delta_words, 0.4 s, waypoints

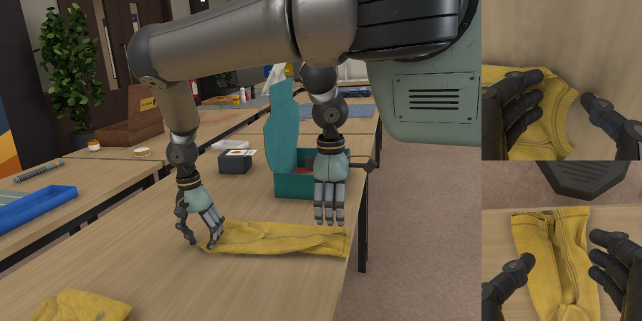R 178 382 771, 0 100 0, -34 0 -94, 57, tips 0 -38 145, 23 37 147, 0 37 147, -23 37 147. L -143 457 829, 9 100 -3, -95 9 31, 39, tips 0 29 145, 23 -28 147, 0 -28 147, -23 -28 146. Base. Camera 480, -3 30 96, 100 9 0

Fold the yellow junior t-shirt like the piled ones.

R left 4 down 48 away 13 tipnear 1 ccw 1 open 9t500496500i500503500m500503500r500503500 L right 0 open 1t500500500i500501500m500501500r500500500 B500500500
